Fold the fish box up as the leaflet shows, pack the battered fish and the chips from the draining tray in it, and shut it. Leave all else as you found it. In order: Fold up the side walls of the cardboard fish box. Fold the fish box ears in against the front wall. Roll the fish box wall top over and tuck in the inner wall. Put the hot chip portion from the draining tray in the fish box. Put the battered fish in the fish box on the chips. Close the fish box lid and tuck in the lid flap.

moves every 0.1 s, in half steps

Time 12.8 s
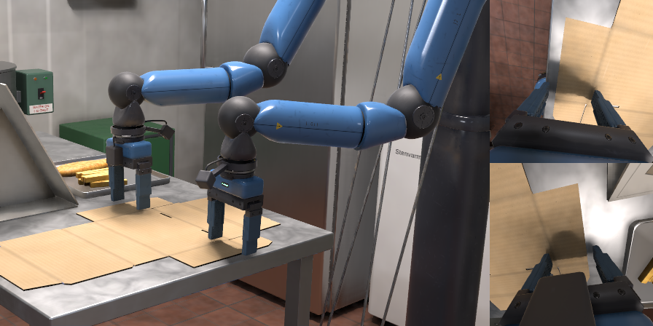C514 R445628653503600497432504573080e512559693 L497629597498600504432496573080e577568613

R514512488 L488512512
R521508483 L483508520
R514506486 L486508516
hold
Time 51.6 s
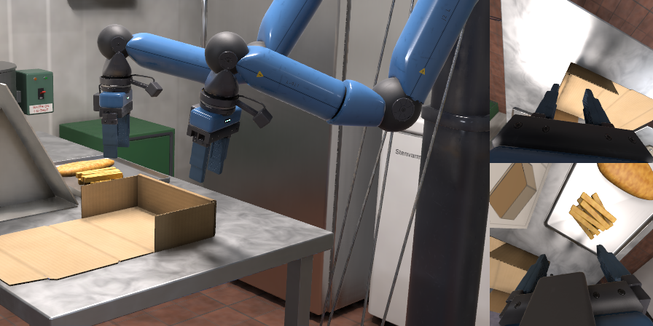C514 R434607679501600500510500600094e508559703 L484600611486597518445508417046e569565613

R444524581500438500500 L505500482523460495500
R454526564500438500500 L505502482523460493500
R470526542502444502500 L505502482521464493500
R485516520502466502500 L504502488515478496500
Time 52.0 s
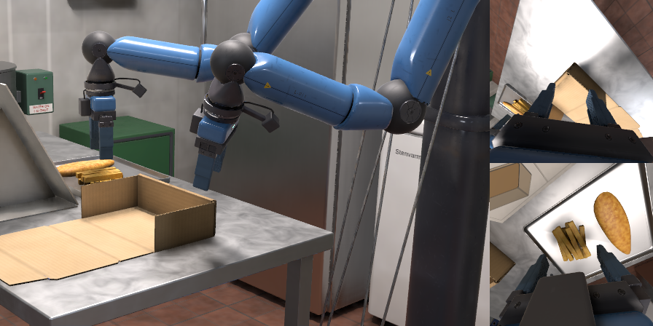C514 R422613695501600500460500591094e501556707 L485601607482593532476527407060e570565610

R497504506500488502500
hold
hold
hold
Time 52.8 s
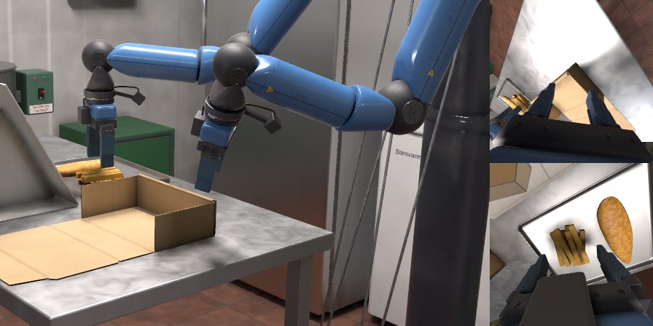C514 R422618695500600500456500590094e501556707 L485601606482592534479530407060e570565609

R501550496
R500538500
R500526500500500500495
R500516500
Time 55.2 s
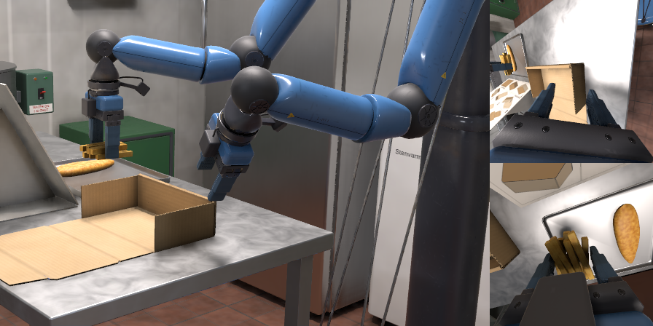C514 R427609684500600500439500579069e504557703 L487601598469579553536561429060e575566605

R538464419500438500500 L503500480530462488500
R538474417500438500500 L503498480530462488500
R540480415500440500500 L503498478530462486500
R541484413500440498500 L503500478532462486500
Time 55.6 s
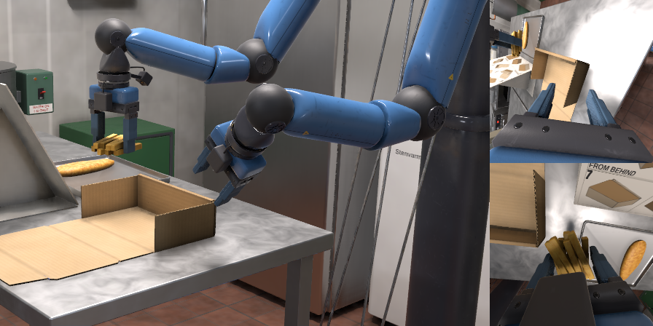C514 R434603668500600500412499548069e508558696 L487600594461571559557569455060e577566603

R539488413500438498500 L503500480532462486500
R539494413498438500500 L503498478532462486500
R541498411498440500500 L503498478535464485500
R541500411500440500500 L501500478535464485500
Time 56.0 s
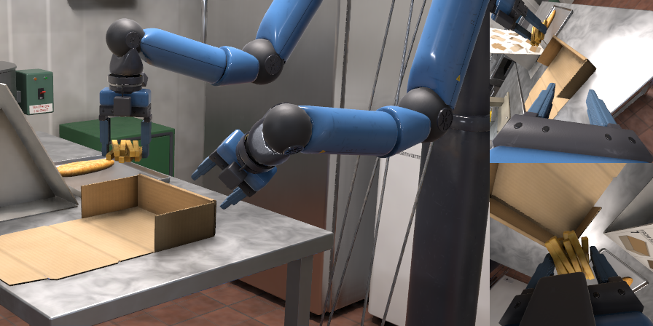C514 R443601649500600500400500503069e510557688 L488600589450560562572568492060e580567602

R541504411500440500500 L501500478536464487500
R541512413498440500500 L503498478536466487500
R538518419498440500500 L503498478536466485500
R529524437498440500500 L501498478538466485500
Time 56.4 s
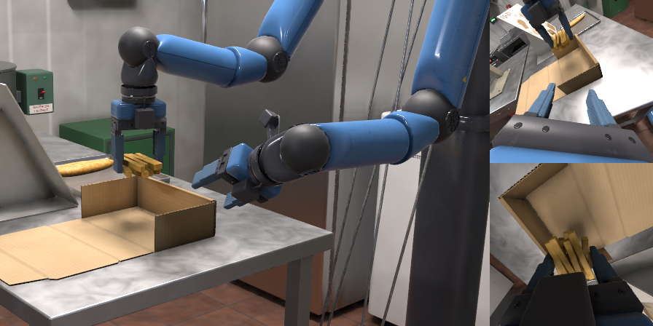C514 R452603629500600500409500458069e512554680 L488600584440549563577557529060e582567601

R518524460498444500500 L503500480536470487500
R509514481500464500500 L502500488523482493500
R503504496500488500500
hold
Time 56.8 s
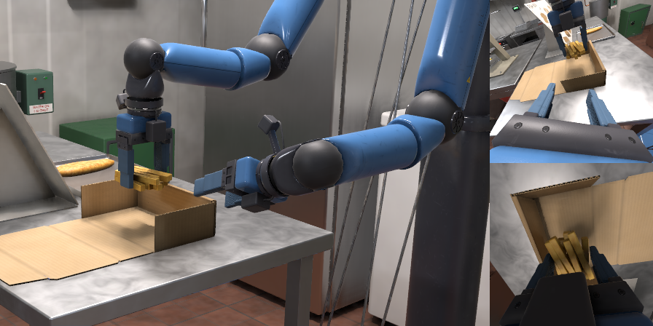C514 R455608621500600500429500430069e512553677 L488600581432540561573542554060e584568601

hold
hold
hold
R502534500 L502498488517486494500
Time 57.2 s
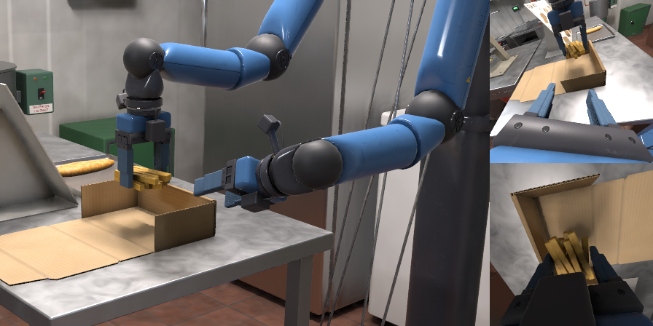C514 R455608622500600500428500430069e512553677 L488600581431540561573541555060e584568601

R502568502 L503498478534472489500
R502580502 L503500476542468488500
R500574502 L502500474544468488500
R500552500 L502500474544470488500
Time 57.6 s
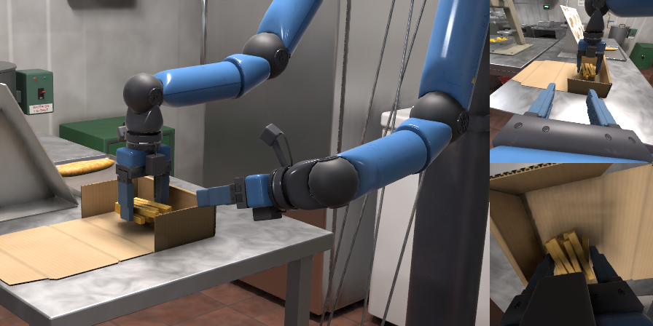C514 R455625622501600500428501430069e512552676 L489600575421529554559512580060e586568602

R500530500500500502515 L502500474544472490500
R500514500 L501498476544472490500
R500506500 L504498474546470490500
L504500474548472493500
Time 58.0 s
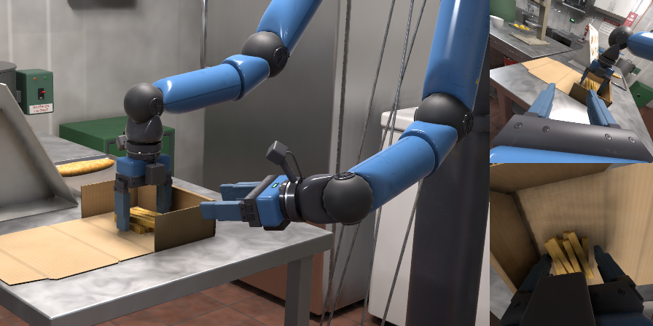C514 R455628622500600500428500430084e511552676 L489600569412518544540478589060e589569604

L504500474547472495500
R500498500 L504500472547474495500
R500490500 L504500472547474495500
R500458500 L504500472549474497500
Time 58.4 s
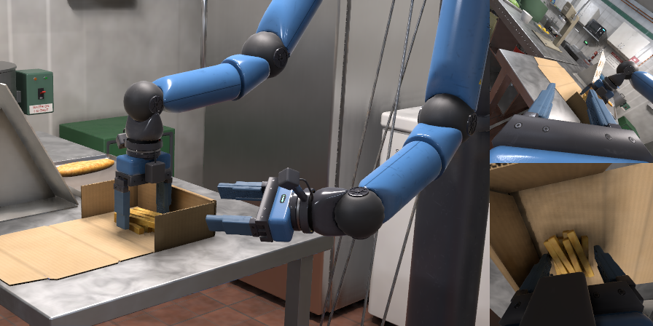C514 R455627622500600500428500430084e511552676 L490600564406509532523449583060e591569605

R502424500 L504500474549476499500
R500410498 L505500479549476499500
R497414504500504500500 L505500482546478501500
R483432534498518500500 L501500490528486500500
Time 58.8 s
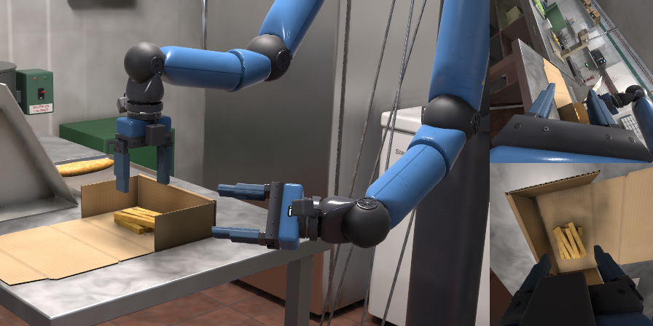C514 R455610622499600500427499431084e513553677 L490600559401501516510421561060e593570608

R466454568496532497495
R455474587496538497500
R452488594498540500500
R454496596498540500500 L500498502500500500500
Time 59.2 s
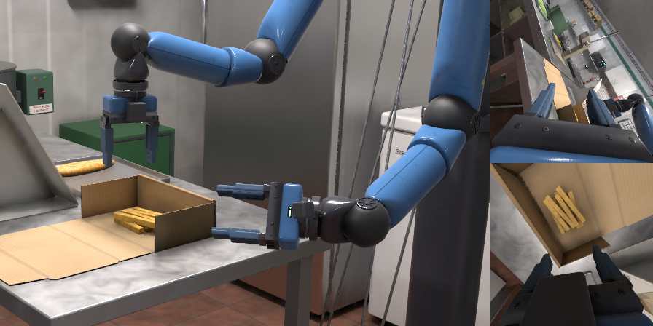C514 R445603642499600497410498457079e511556686 L490600559401501514508419558060e593570609

R454496594496540499500
R452498592496540499500 L502500500
R452500592498540500500
R452502592498538500500
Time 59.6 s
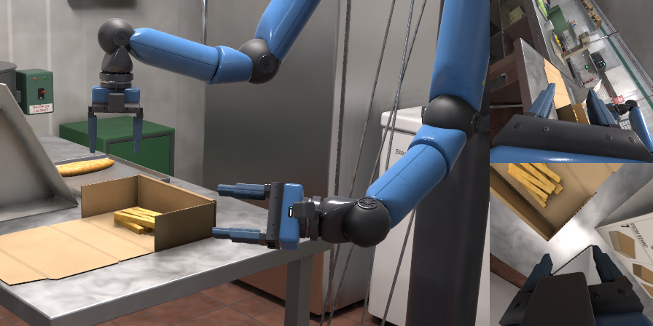C514 R435603662499600494401498486079e508558695 L490600559401500514508419558060e593570609

R452502594498538502500
R452504594498540502500
R452506594496540499500
R451508592496540499500
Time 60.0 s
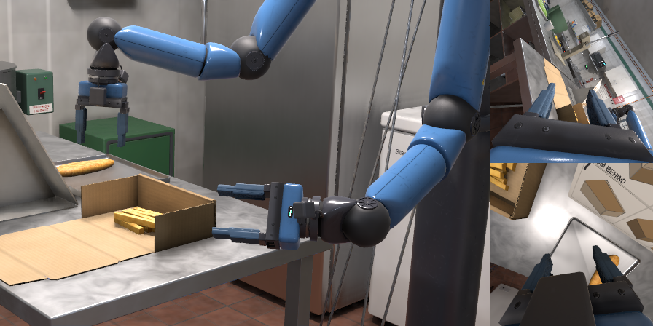C514 R424604683497600492401498516079e504557703 L490600559401501514508419558060e593570609

R451508592498540502500
R452512592498540502500
R454514592496540501500
R455518591496540501500
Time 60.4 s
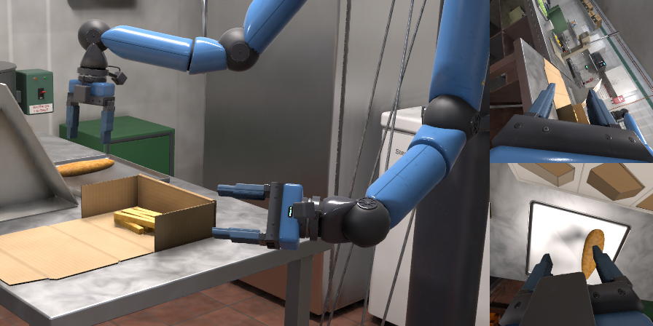C514 R414607704493599490411499545079e498553711 L490600559401501514508419558060e593570609

R455522587498540502500
R464526566498540502500
R478526541496536501500
R489516519498522502500
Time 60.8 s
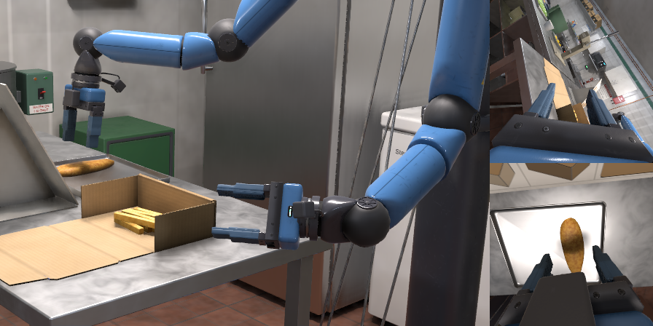C514 R407613716490599490427500568079e492549718 L490600559401501514508419558060e593570609

hold
hold
R500498498500500500500
R500500500
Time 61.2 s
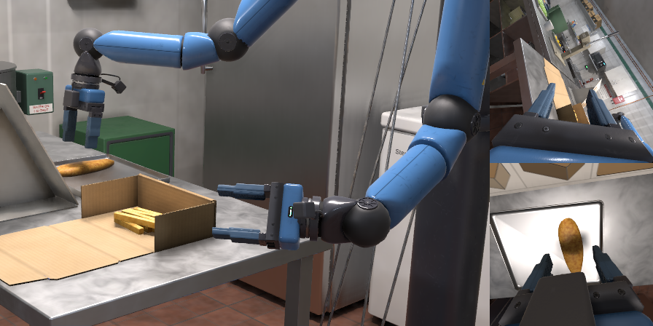C514 R407613716490599490428500569079e492549718 L490600558401500514508419558060e593570609

hold
R500504500500500500503
R497520495
R493540491
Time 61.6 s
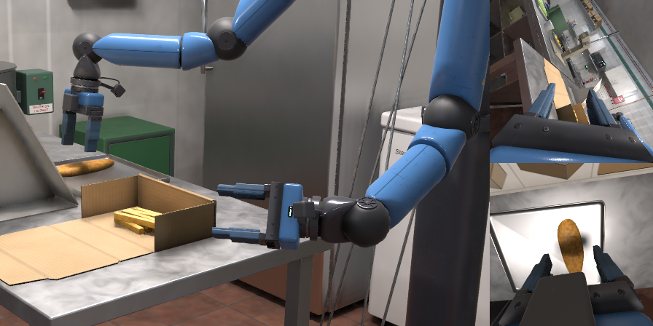C514 R406615716490599490428500569081e491548718 L490600559401501514508419558060e593570609

R493550491500502500496
R497550495
R498538500
R500526500500500500495
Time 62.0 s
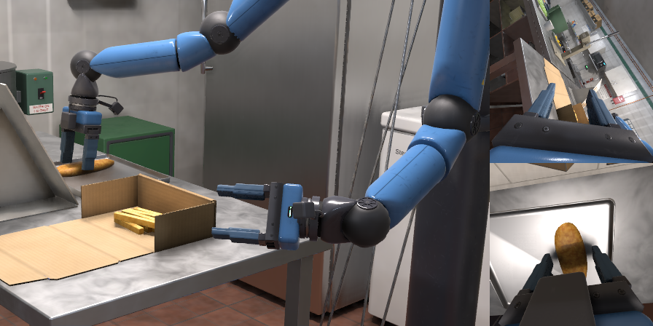C514 R405625715490599490429500570077e488545717 L490600559401501514508419558060e593570609

R500516500
R502510500500500500495
hold
R500500502500500502495
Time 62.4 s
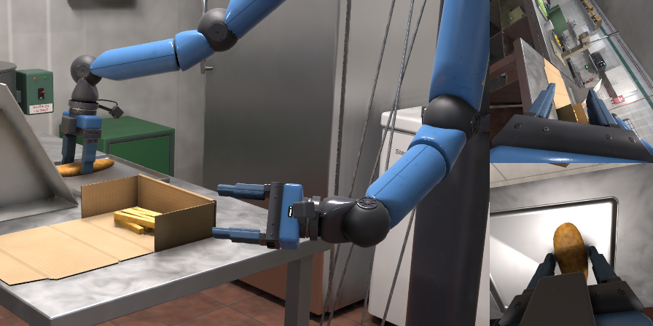C514 R405628715490599490429500570062e486543717 L490600559401501514508419558060e593570609

hold
R500500500500500500495
hold
R500500500500500500495
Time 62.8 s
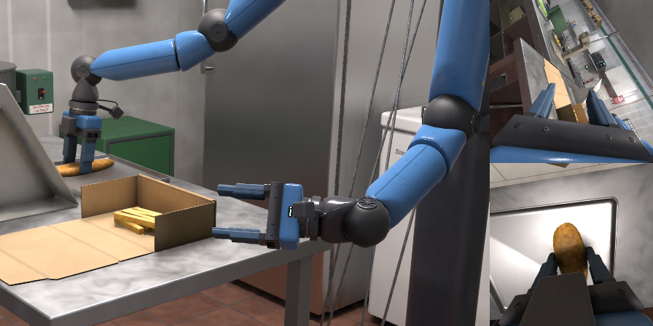C514 R405628715490599490429500570056e486544717 L490600559401501514508419558060e593570609

hold
hold
R500500500502500500495
hold
R500502500500500500500
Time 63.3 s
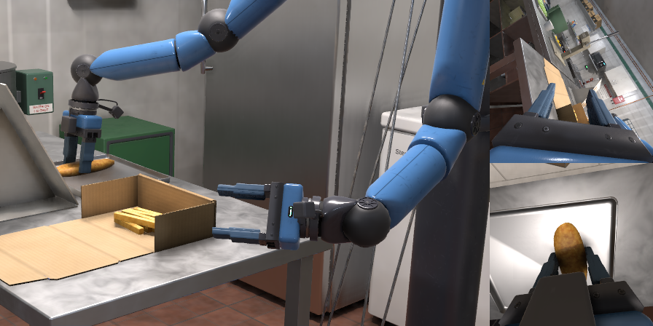C514 R405628715490599490429499570053e486544717 L490600559401500514508419558060e593570609

R500502500500500500505
hold
R500498500
R500496500
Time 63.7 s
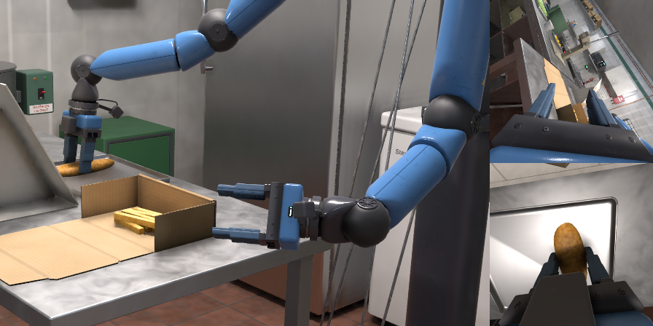C514 R405627715490599490429500570053e486544717 L490600559401501514508419558060e593570609

R500484500
R502468500
R510444487500500500505
R519424468500498500500
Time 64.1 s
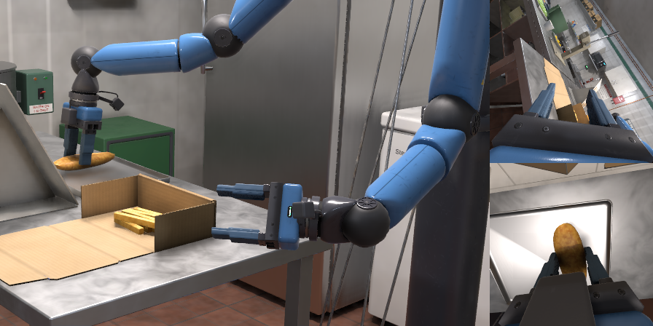C514 R405623715490599491429499570052e490547717 L490600559401501514508419558060e593570609

R530426446500486500500
R537440426500472498500
R542454415500462498500
R543464411500458498500
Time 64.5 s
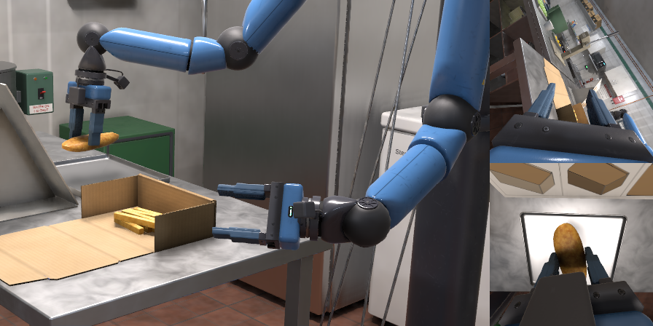C514 R413607699492599489417499556051e498553711 L490600559401500514508419558060e593570609

R545476411500458498500
R547482410498460498500
R551484410498460500500
R551484410500458500500
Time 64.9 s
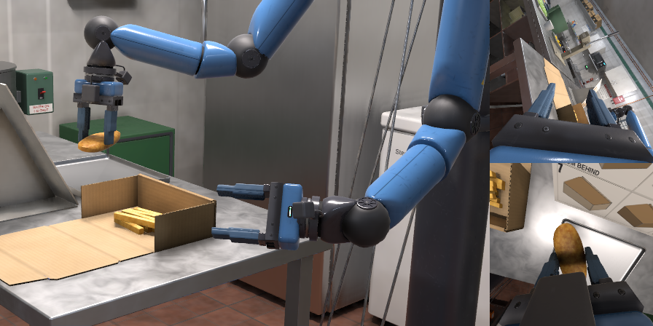C514 R422603682495599488405500532051e503556704 L490600559401501514508419558060e593570609

R551488410500458500500
R549492408500460498500
R549496408500460498500
R549496410498460500500
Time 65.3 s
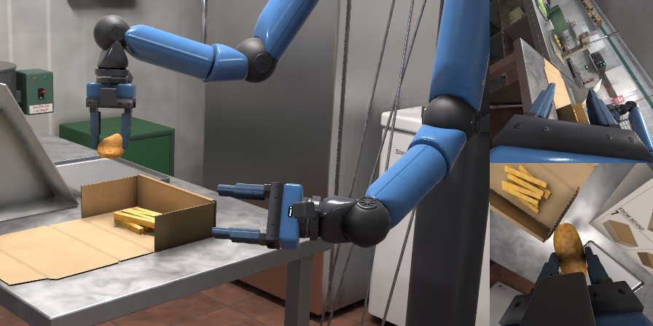C514 R433601662500599488400500501051e507557697 L490600559401501514508419558060e593570609

R549498412498460500500
R549500412500460500500
R549504412500460500500
R549506410498460500500
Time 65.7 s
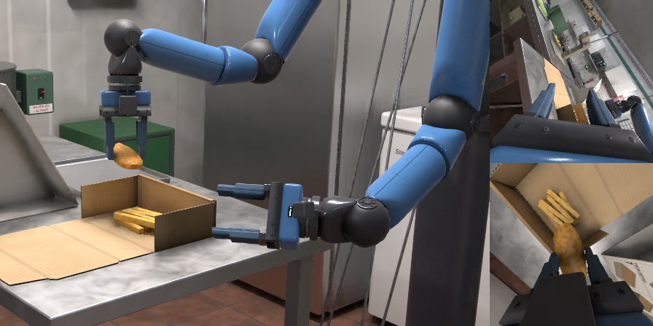C514 R444601643504599488405500470051e510557689 L490600559401501514508419558060e593570609

R549510412498460500500
R548514416498458500500
R538520435498458500500
R526522457500462500500
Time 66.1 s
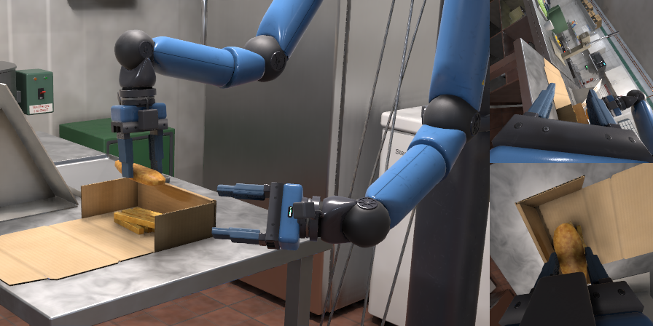C514 R454604624508599489419500442051e511554680 L490600558401501514508419558060e593570609

R513514478500476500500
hold
hold
hold
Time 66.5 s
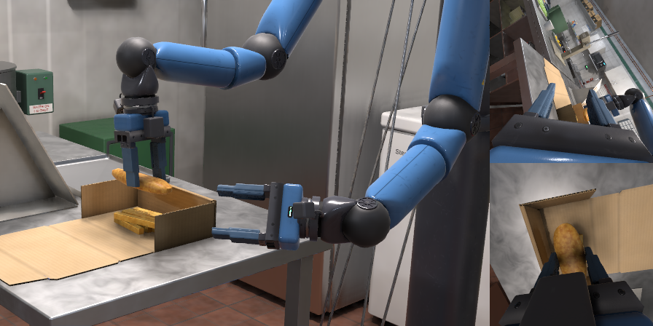C514 R457607619509599490428500430051e511553678 L490600558401501514508419558060e593570609

hold
hold
R505520497
R507540493
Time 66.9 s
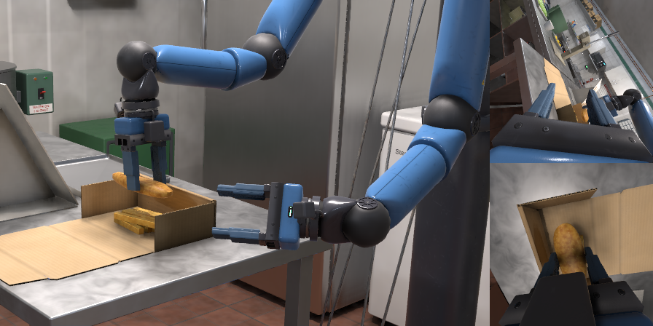C514 R457610619510599490428500431051e511553678 L490600559401501514508419558060e593570609

R507552495
R502552498
R502540502
R500524502500500500515
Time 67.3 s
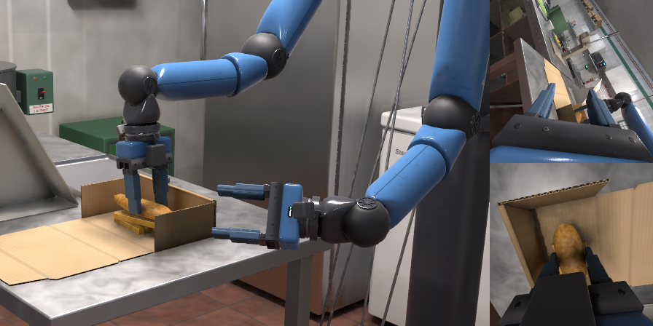C514 R458620619510599490428500431051e511553678 L490600559401501514508419558060e593570609

R500514500
R500510500
hold
hold
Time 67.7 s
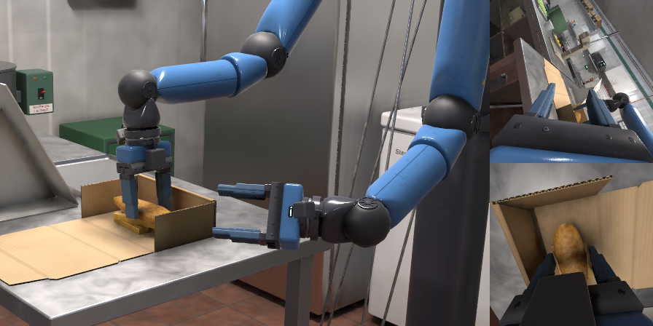C514 R458622619510599490428501431066e510552677 L490600559401500514508419558060e593570609

R498496500
R500490500
R502468502
R502448502
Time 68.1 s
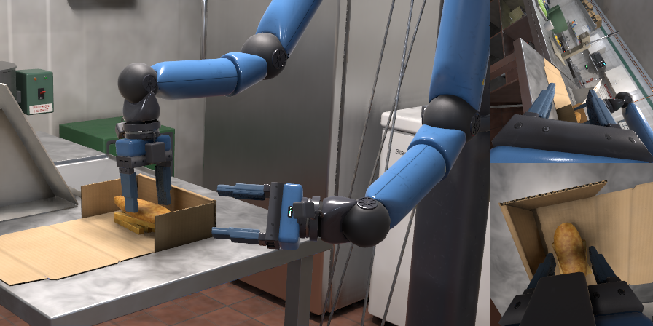C514 R458617619510599490428500431066e511553678 L490600559401501514508419558060e593570609

R500440500
R499440506500500500460
R501442533504500503500
R505450567507500507500
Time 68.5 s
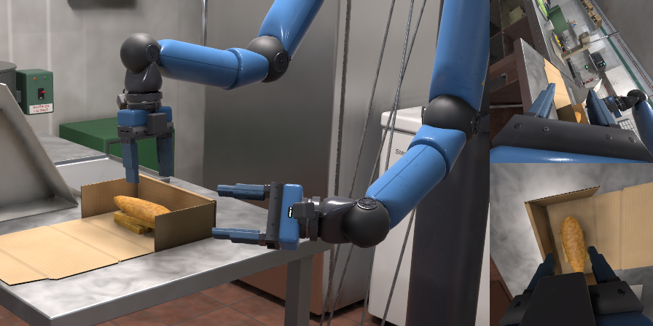C514 R458604623507599492428500431066e512554680 L490600558401501514508419558060e593570609

R507478590509500509500
R508508598509500507500
R507526580509500507500
R503530553509500507500
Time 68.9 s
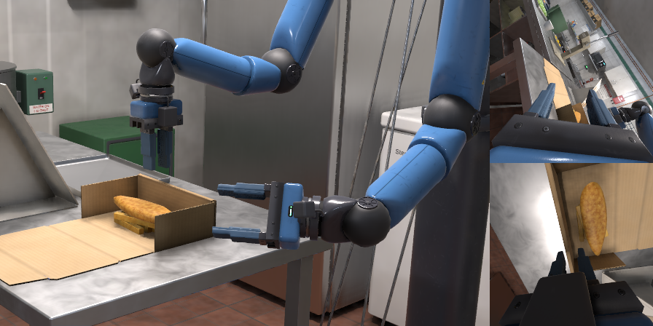C514 R459606642501600498428499431026e520562690 L490600559401500514508419558060e593570609

R501520524
R499508506504500501500
hold
hold
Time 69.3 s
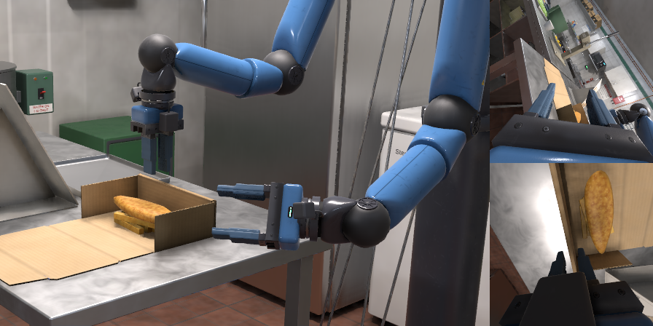C514 R459608643500600500428500431026e521563691 L490600558401501514508419558060e593570609

R502518500 L502500500504500501500
R502536500 L502502500508500499500
R502544502 L500506498508500499500
R502542500 L500510498508500499500
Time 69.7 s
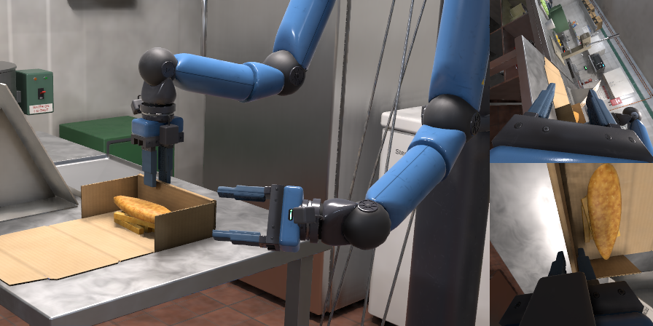C514 R459615644500600500428500431026e522563692 L490601558401500514508416554060e593570609

R500540500 L500512498508500499500
R500536500500500500474 L498510498510500499500
R500524500 L498508500510500499500
R502514500 L496508499508500499500
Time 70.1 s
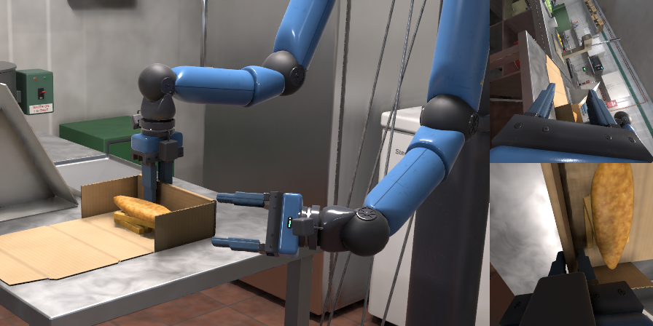C514 R459622643500600500428500431026e522563692 L490604558401500514507412547060e592570607

R502506500 L496508499508500499500
R500504500 L496510501508500497500
L496510501508500497500
R498500500500498502500 L494510499510500499500
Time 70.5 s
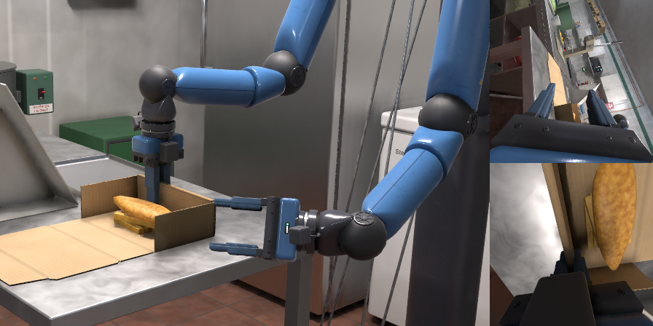C514 R460623643500600500428500431013e522563692 L489606558401500514506409541060e591569606

R496498501497492504500 L494508499510500499500
R492498503495486503500 L494508501508500499500
R487498504493480507500 L496508501508500499500
R485498504491476509500 L496508501508500499500
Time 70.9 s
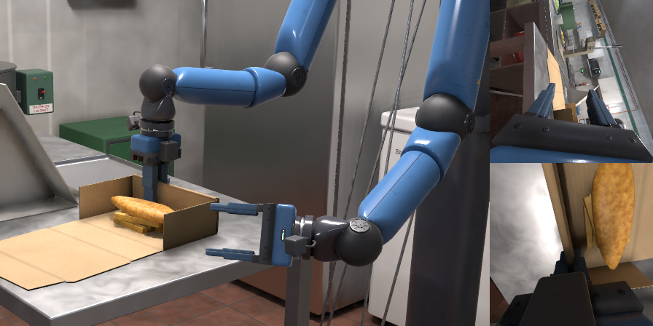C514 R457623644497600496437495422013e523564693 L488608558401499514506406535060e590569604

R483498504489474508500 L496508501508500497500
R481498503487472508500 L494508501508500497500
R480498501485470508500 L494508501508500499500
R480498501485470508500 L494508501508500499500
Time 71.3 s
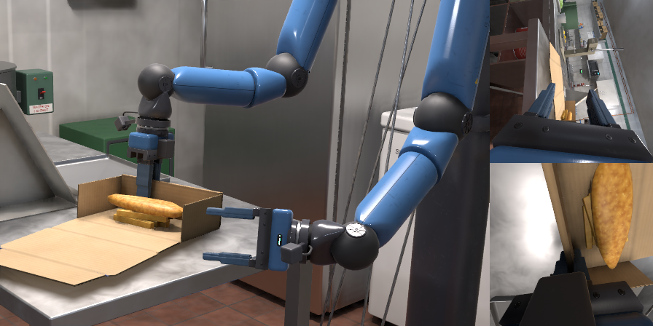C514 R453623645493599486457485411014e524565696 L487610558401500514504404529060e588569603

R480498499485470506500 L494508501508500497500
R478498499485470506500 L494508501510500499500
R480498497485472504500 L496510501510500499500
R482498495486476502500 L496508499508500499500
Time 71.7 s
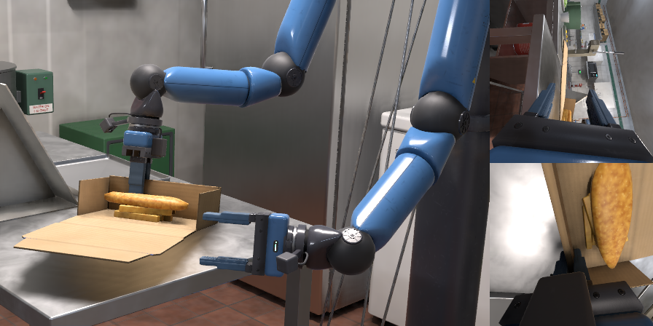C514 R449623645494597476476476406014e522565698 L485611558401500514504403522060e586568601

R486498496488480502500 L496506499508500497500
R490500497490484501500 L496504499508500497500
hold
R500498500498498500500
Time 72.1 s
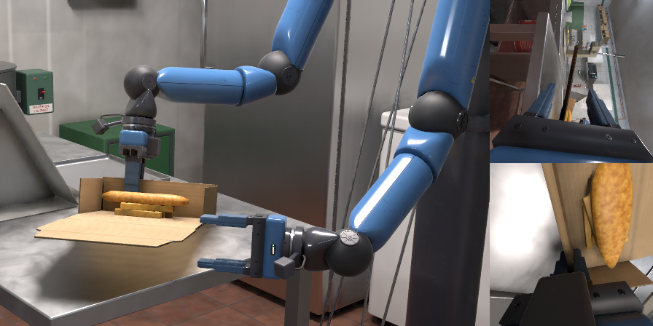C514 R447623644496595470487470406014e520564698 L484613558401500514502402517060e585568600

hold
hold
hold
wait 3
L471498508500500500490
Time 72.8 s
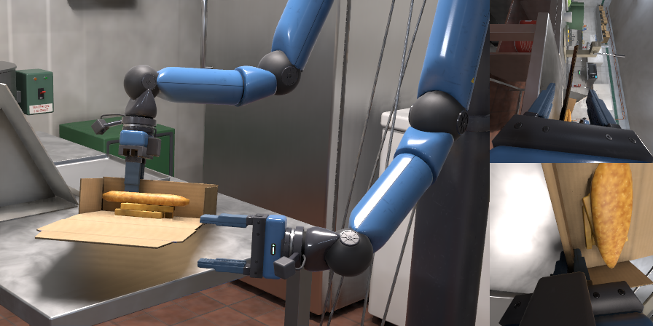C514 R447623644496595470487470405014e520564698 L484613558401500514502402517060e586568601

L441498514500500500460
L436498513500500500460
R500498500 L446502508500500500460
L467500505500500500460
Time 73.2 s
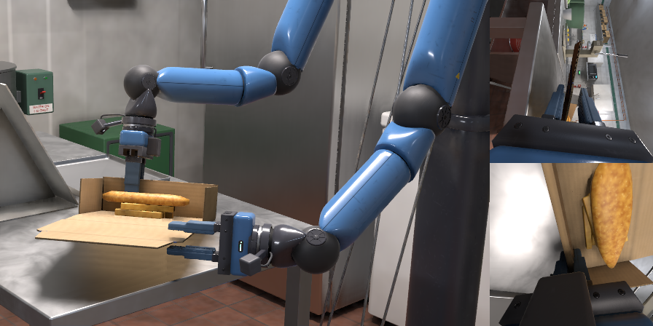C514 R447623644496595470487470405014e520564698 L472613561401500514503402517029e577565596

L486498502500500500471
hold
L500498502498500500500
R502498500502500498500 L499488504490500501500
